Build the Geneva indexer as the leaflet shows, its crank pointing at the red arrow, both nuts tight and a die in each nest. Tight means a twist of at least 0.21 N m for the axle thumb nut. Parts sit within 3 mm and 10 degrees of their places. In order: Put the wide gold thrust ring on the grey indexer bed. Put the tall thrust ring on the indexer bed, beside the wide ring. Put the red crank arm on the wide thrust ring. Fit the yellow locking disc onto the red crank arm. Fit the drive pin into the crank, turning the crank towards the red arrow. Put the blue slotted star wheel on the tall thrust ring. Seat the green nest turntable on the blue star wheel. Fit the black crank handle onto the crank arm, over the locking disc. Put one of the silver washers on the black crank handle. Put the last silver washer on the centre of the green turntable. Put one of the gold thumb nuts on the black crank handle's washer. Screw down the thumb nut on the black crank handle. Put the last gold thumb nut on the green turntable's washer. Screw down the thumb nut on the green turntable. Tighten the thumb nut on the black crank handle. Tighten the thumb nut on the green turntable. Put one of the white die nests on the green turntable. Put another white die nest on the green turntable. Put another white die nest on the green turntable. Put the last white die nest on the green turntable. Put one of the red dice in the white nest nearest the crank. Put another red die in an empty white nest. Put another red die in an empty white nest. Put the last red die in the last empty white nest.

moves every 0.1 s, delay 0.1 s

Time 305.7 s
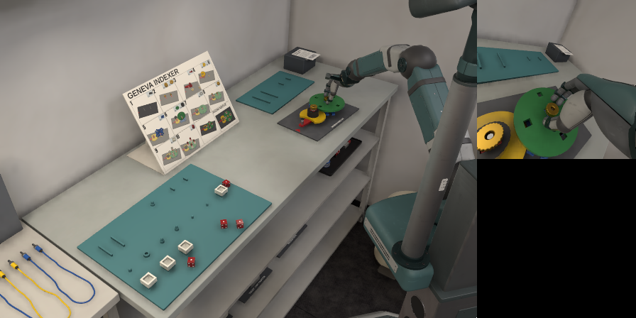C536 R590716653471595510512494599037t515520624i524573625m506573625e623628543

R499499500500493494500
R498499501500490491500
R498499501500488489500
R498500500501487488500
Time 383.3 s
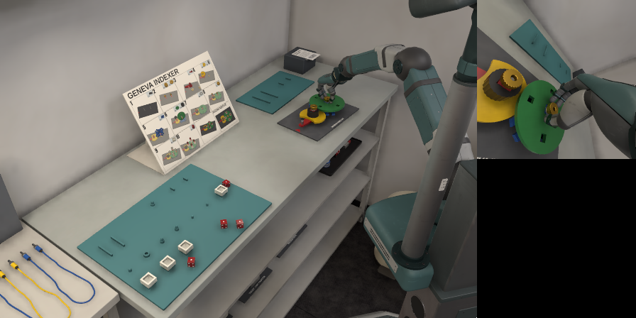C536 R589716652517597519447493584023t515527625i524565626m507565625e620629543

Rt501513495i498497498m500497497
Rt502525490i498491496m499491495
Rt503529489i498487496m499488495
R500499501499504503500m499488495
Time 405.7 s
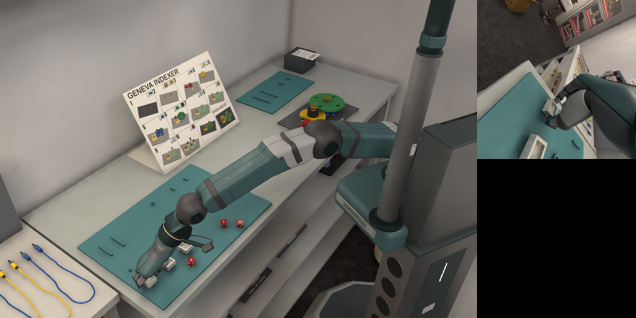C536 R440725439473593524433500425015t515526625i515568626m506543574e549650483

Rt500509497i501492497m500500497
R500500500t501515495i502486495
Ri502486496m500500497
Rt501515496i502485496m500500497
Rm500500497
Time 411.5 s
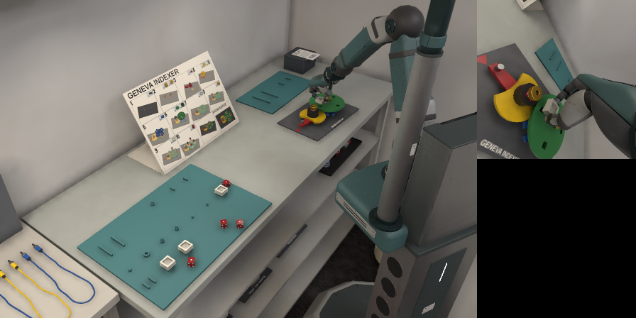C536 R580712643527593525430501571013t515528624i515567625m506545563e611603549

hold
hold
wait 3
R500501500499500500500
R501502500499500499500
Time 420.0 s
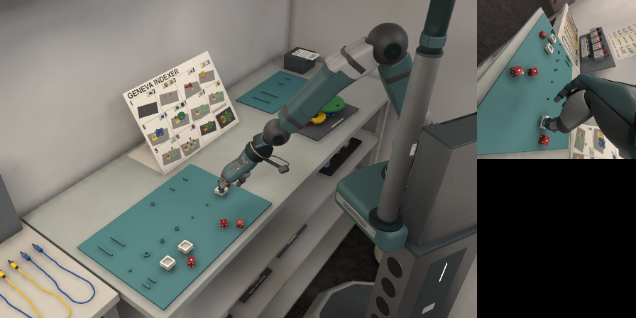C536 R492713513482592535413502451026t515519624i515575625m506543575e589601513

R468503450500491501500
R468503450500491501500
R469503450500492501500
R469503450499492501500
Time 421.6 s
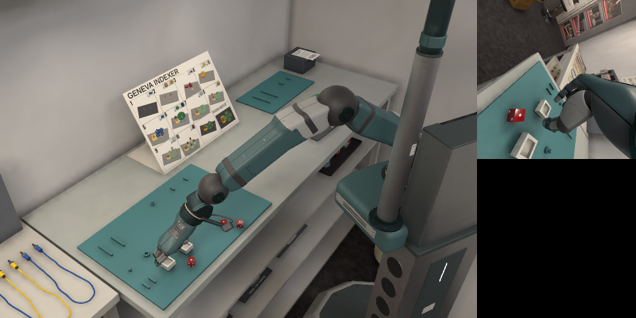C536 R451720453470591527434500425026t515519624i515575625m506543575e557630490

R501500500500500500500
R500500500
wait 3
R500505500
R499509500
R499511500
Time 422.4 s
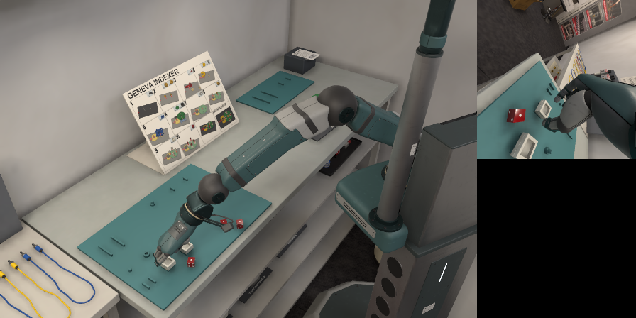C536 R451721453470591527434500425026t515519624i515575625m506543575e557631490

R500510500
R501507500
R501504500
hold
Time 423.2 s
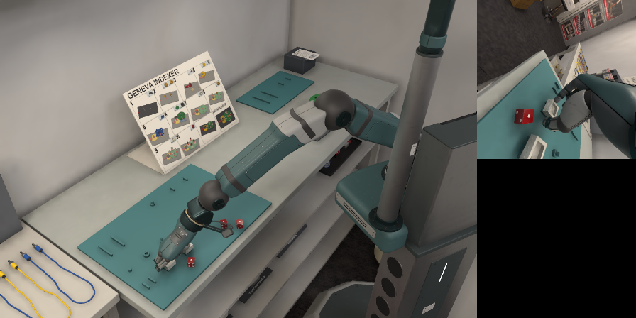C536 R451725452470592527434500425021t515522624i515573625m506543575e556633489

Rt500502500i500498500
R500500500t501506498i501494498m500500498
Rt502513496i502488496m500500497
Rt502515496i502486496m500500497
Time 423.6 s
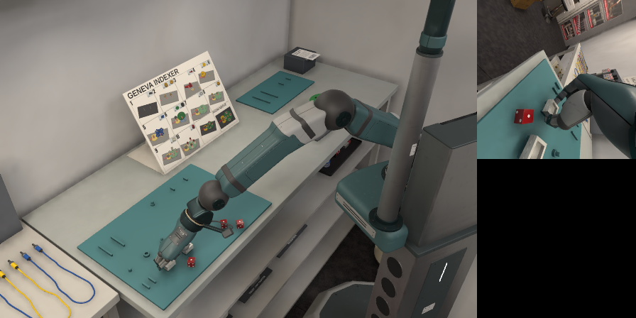C536 R451725452470592527434500425014t515527624i515568625m507543574e556633489

Rt501515496i502486496m500500497
Rm500500497
Rm500500497
Rm500500497
R500498500
R500493500m500500497
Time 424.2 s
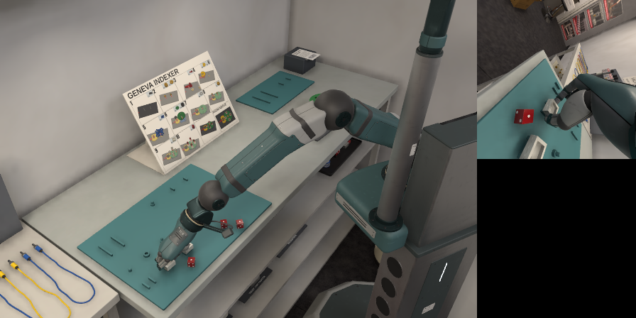C536 R451725452470591527434500425013t515528624i515567625m507543568e556633489

R501485501
R503468504m500500497
R506455509500501500500
R513455521500502500500
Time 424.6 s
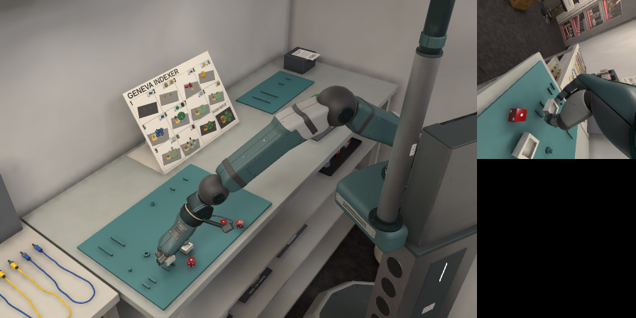C536 R451718453470591527434500425013t515528624i515567625m507543565e558629490

R520465533500504500500m500501499
R525480542500505500500
R528492547500506499500
R528498549500507499500
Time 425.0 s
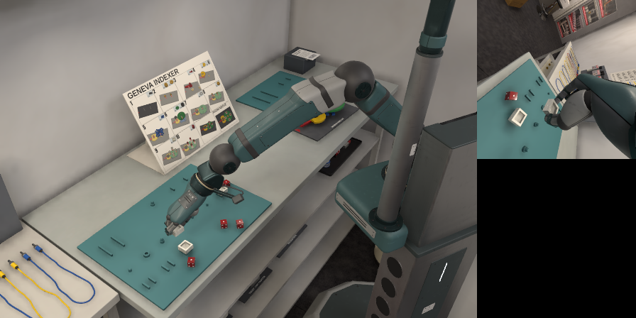C536 R459703465470591528430499428013t515528624i515567625m507544563e568616497

R528500550500507499500
R529500550501507499500
R529500551500508499500
R529501551500509499500
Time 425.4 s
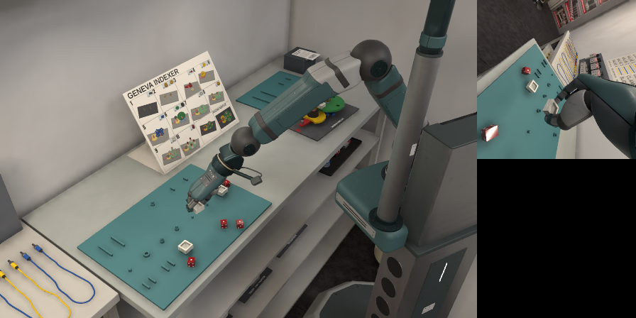C536 R471703485474591531423500436013t515528624i515567625m507544563e579607505

R529501550500509499500
R529500551501509500500
R529500551501509500500
R529500552501510499500
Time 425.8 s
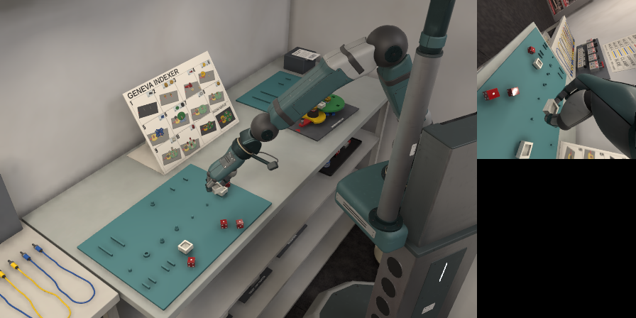C536 R484703505478591534416499446013t515528624i515567625m507544563e589601511

R529501552500511499500
R528500551500511499500
R528500552501512499500
R529500552501512500500
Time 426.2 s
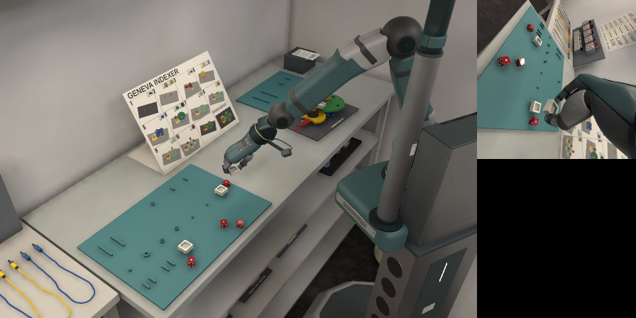C536 R496703525483591537409500459013t515528624i515567625m507544563e598598516

R530500552501513500500
R530500552500513499500
R529501553500514499500
R529500553501514500500
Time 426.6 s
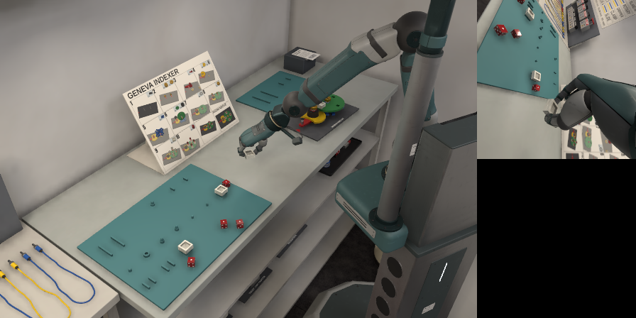C536 R509703545490592539403500476013t515528624i515567625m507544563e606596518

R530500553501514500500
R530500553501514499500
R530500553501514499500
R530500553501514499500
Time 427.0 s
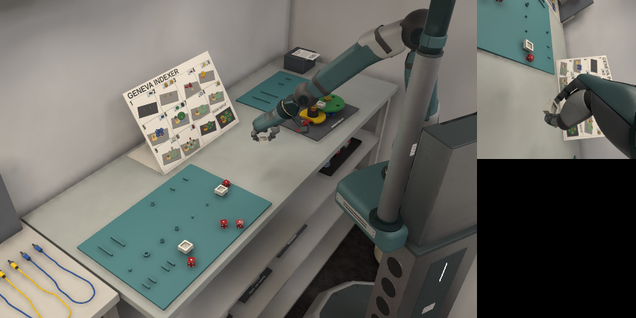C536 R521703565498592540400500496013t515528624i515567625m507544563e610595520

R531500553500515500500
R531500553500515500500
R531500553501514500500
R532500553501514499500
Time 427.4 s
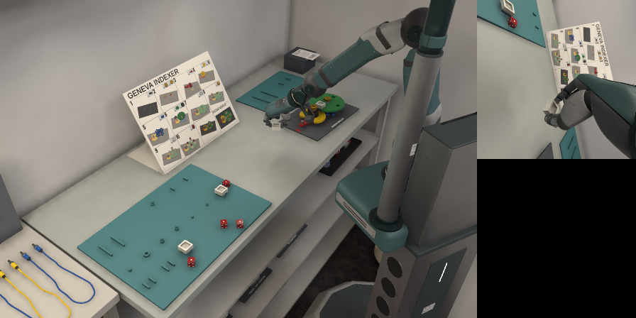C536 R533703586507592539401500517013t515528624i515567625m507544563e611596523

R532500553501514499500
R532500553501513499500
R532500552501513500500
R532500552500513500500
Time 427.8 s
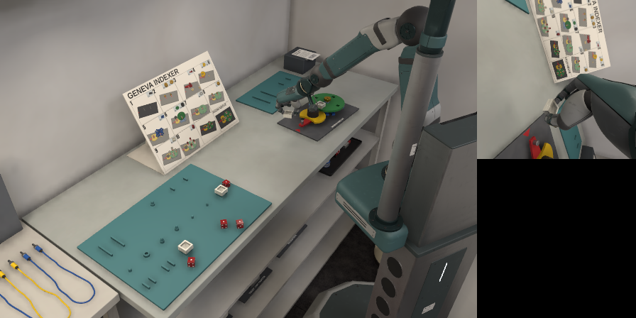C536 R546703606515591538407501536013t515528624i515567625m507544563e610596528

R532500552500512500500
R532500552501511499500
R533500552501511500500
R532500552501511500500
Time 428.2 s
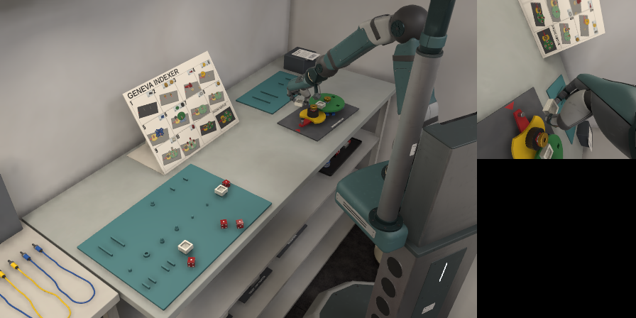C536 R558703627521591534414501551013t515528624i515567625m507544563e609599537

R532501552501510500500
R532501551501509499500
R531503549500509500500
R527512542500508500500
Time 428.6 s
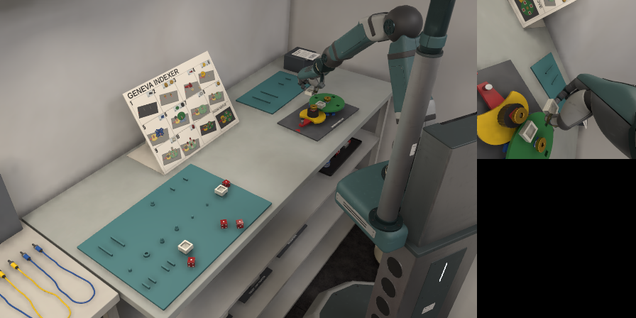C536 R571703647526591531423501563013t515528624i515567625m507544563e609603548

R521522531501505500500
R512523518501503500500
R505518508
R502512502
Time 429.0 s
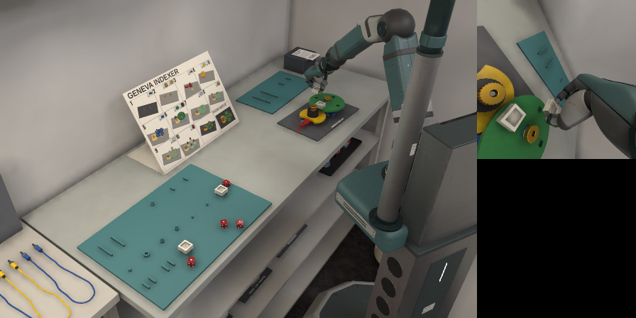C536 R579710660529592528428501570013t515528624i515567625m507544563e608609559

R501508500
R501504500
hold
hold
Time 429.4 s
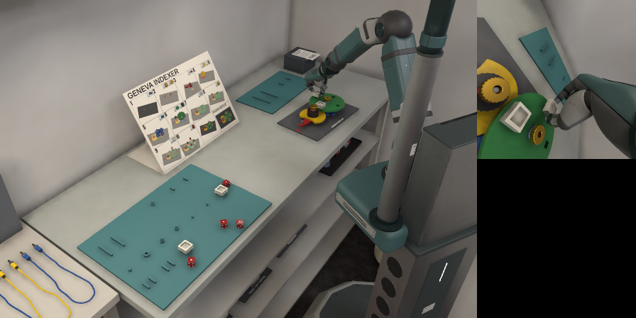C536 R580714661529591529429501570013t515528624i515567625m507544563e608610561

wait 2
R499501500501499500500
R498502500
R499503500501499500500
R500504500
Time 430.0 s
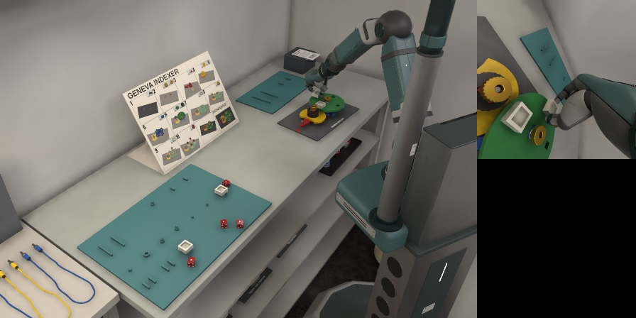C536 R579714660529591530428500569013t515528624i515567625m507544563e608610561

R500505500
R500505500
R500503500
hold
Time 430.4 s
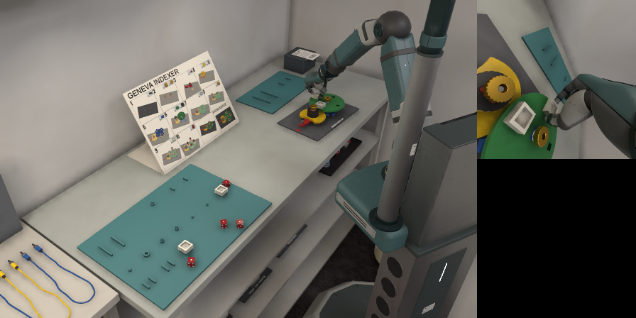C536 R579716661529591530428500569013t515528624i515567625m507544563e608611562

hold
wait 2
R501500501
Rt501511497i502490498
R501501501500500500500t500504499i500496499
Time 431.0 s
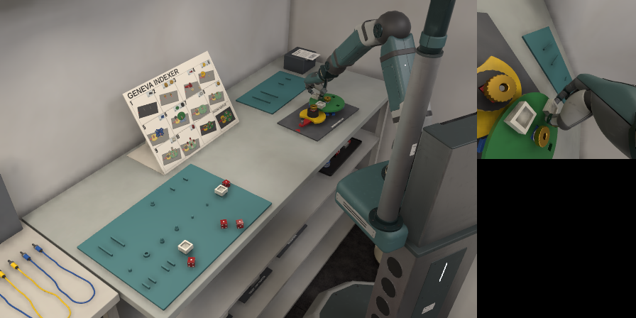C536 R579717661529591530428500569013t515528624i515567625m507544563e608611562

Rt500499500i500501500
Rt500497500i500502500
hold
Ri500501500
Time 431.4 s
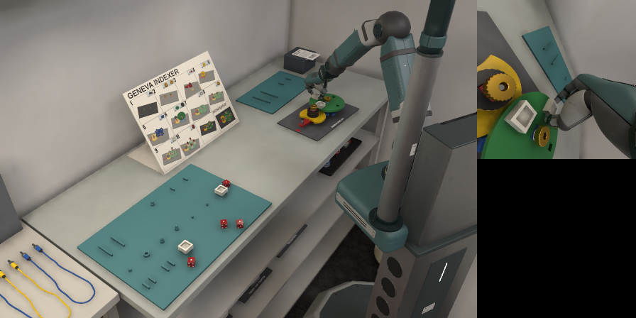C536 R580717661529591530428500569017t515526624i515570625m507544563e608611563

hold
Rt500498500i500499500m500499504
Ri500500501m500500506
Ri500501500m500500506
Ri500501500m500500506
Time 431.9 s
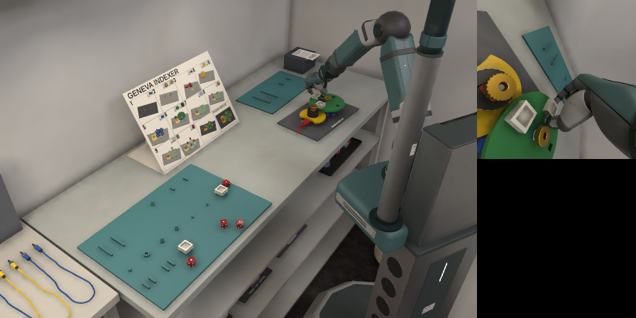C536 R580717661529591530428500569019t515524624i515570626m507544568e608611563

R500498500m500500505
R500492500t500499500m500500502
R500485500m499500502
R502476502
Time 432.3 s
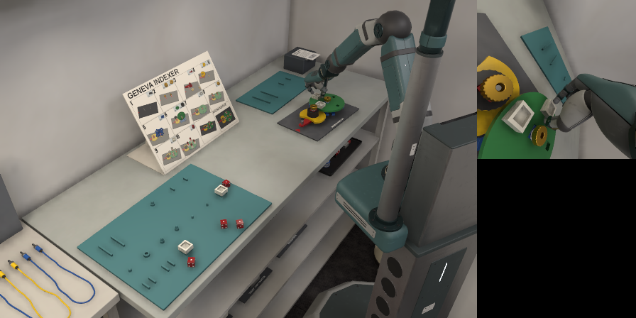C536 R580715661529591530428500569020t515523624i515571625m507544573e608611562

R504471505500501500500
R508477508500502500500m500500501
R510488510500502500500
R509496509499502500500
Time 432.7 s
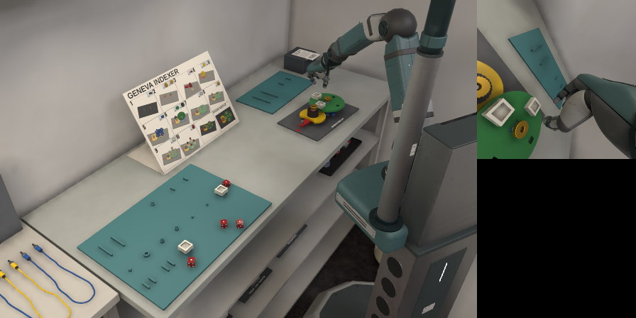C536 R582705663529591530429500571020t515523624i515571625m506543574e610608558

R506498506
R503499503
hold
hold
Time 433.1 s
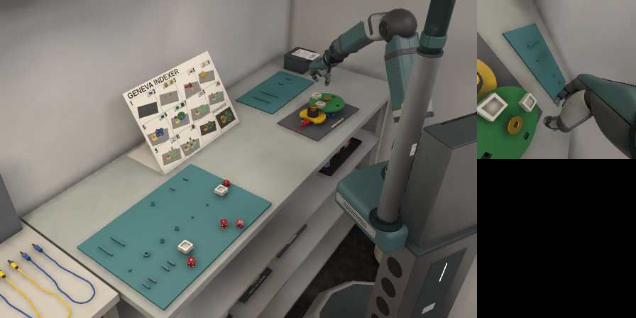C536 R584704665530591529430500572020t515523624i515571625m506543574e610608559

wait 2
B498500500
B493500500
B489500499
hold
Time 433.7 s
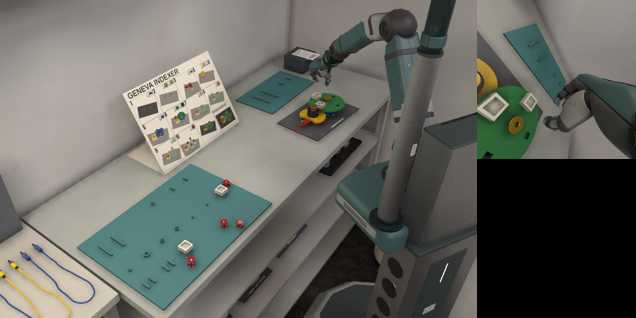C536 R584704665530591529430501572020t515523624i515571625m506543574e611608558

hold
R499502502500500500500
hold
hold
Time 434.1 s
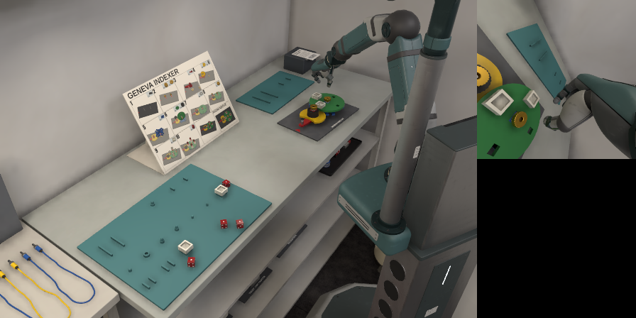C536 R585704663530591529430500572020t515523624i515571625m506543574e612608557

hold
hold
R493501489500498500500t501496500i500504500
R486501476500496500500
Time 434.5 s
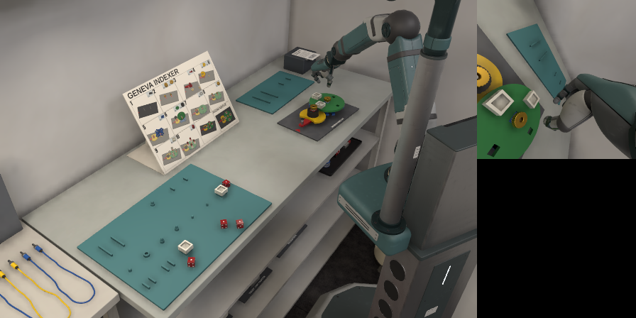C536 R585704663530591529430500572020t515523624i515571625m506543574e612608557

R478501463500494500500
R472503455500492500500
R470504451500490500500
R469503450500490500500
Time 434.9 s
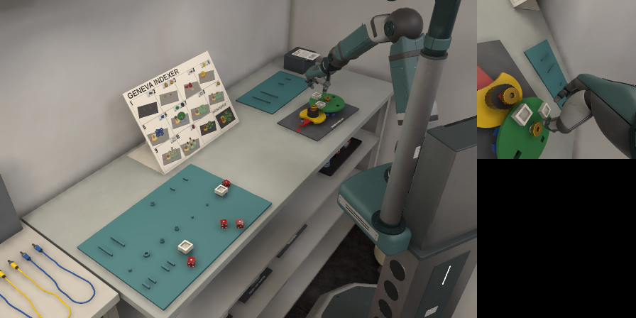C536 R577705649528591532424500566025t515519624i515575625m506543574e610604549

R469503450500490500500
R469503450500489500500
R468504449500488500500
R467504449499488500500
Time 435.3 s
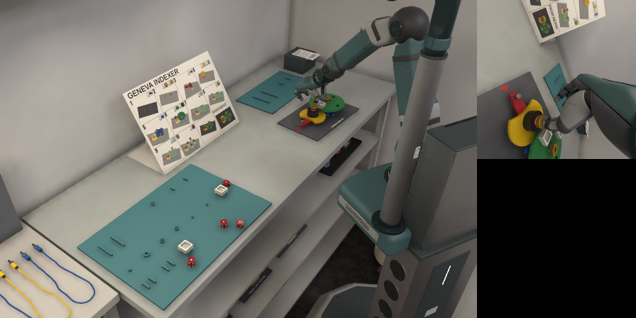C536 R566706631524590536417500555026t516519624i515575625m506543574e610600538

R467504449499488500500
R467503449500487500500
R467503449500486500500
R467503448499486500500
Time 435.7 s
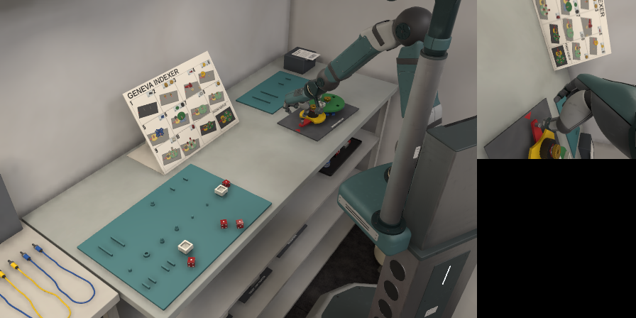C536 R551708608516590541407500537026t516519624i515575625m506543574e610597529

R467503448499486500500
R467503448500485500500
R467503448500485500500
R467504447500485500500
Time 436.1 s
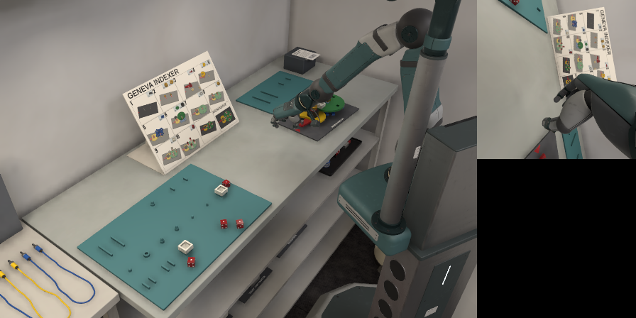C536 R538709587508590544401500517026t516519624i515575625m506543574e609596523

R467504447500485501500
R467504447500485501500
R467504447499485500500
R467503447499485500500
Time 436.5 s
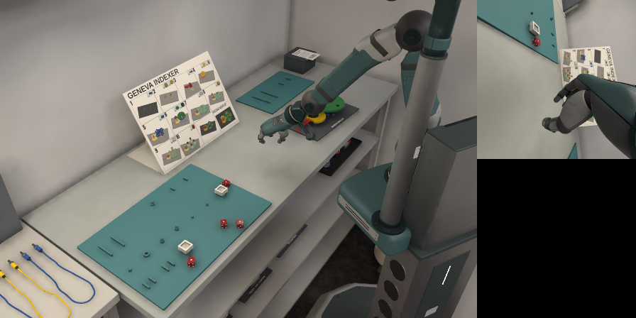C536 R525710567498589545400500495026t516519624i515575625m506543574e607596520

R468503446500485500500
R468503446500485501500
R468503447500486501500
R467503447499486501500
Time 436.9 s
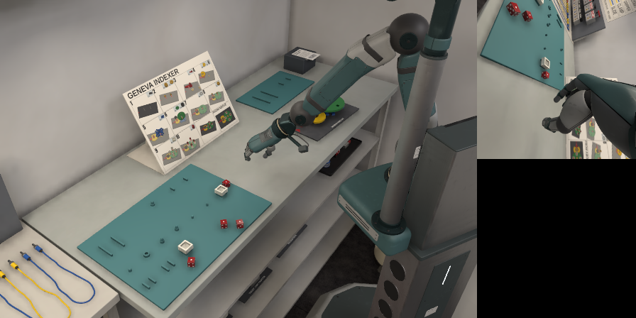C536 R512712546489589544403501474026t516519624i515575625m506543574e601598518

R468503446499487500500
R468503446499487500500
R469503446500488501500
R469504447500488501500
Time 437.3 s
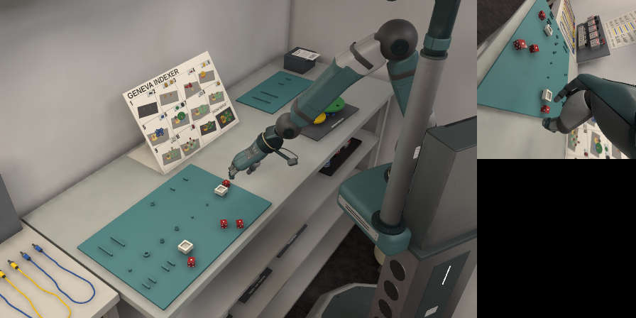C536 R498713526481589541410501456026t516519624i515575625m506543574e593600514

R469503447500489501500
R468503446500489501500
R469503447500490501500
R469503447500490500500
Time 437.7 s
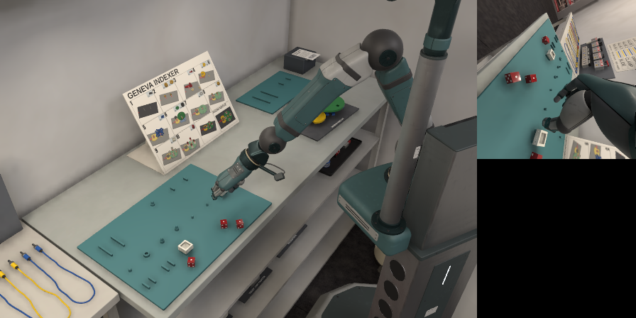C536 R485714505474589538419501442026t516519624i515575625m506543574e584604509

R469503447500491500500
R469503448500492501500
R470503448499492501500
R471504450500492501500
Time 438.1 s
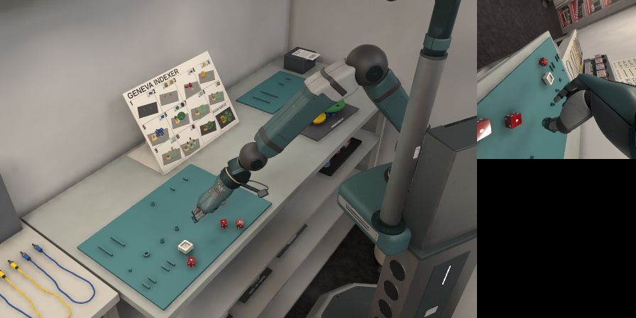C536 R472716484469589534427501432026t516519624i515575625m506543574e574611501

R477506460500494501500
R485508474
R493508486499498501500
R498506494
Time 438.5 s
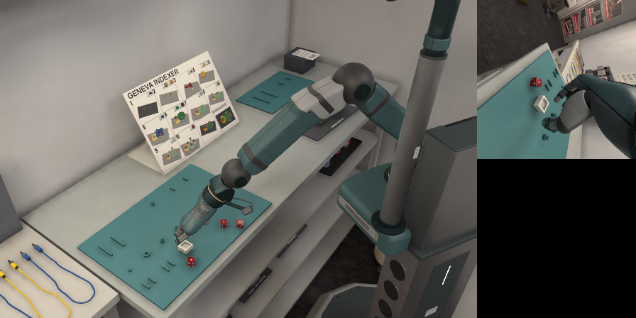C536 R462718469466589532433501426026t516519624i515575625m506543574e566619495

hold
hold
hold
R500500500500500500500
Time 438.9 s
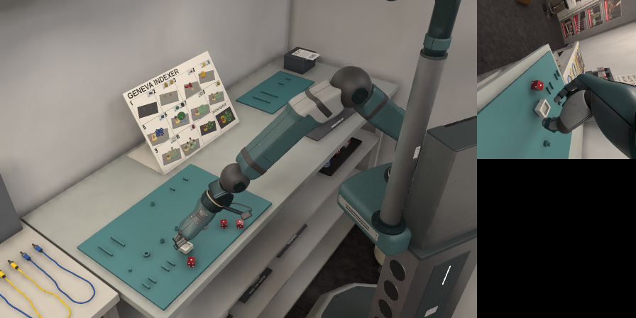C536 R461720466465588531433500425026t516519624i515575625m506543574e565620494

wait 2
R500504500
R501509499
R501511499
R500510500
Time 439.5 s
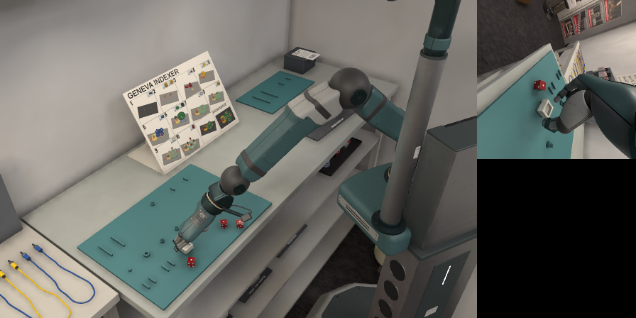C536 R461723466465588531433500425026t516519624i515575625m506543574e564621494

R500507500
R500504500
hold
hold
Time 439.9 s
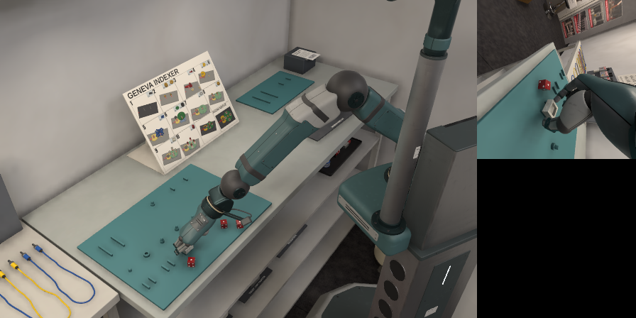C536 R461725466465588531433500425026t516519624i515575625m506543574e563622493

R500500500t500506500i500495500
Rt500512500i500488500
hold
Rt500502500i500497500m500500499
Rt500506499i501494498m500500497
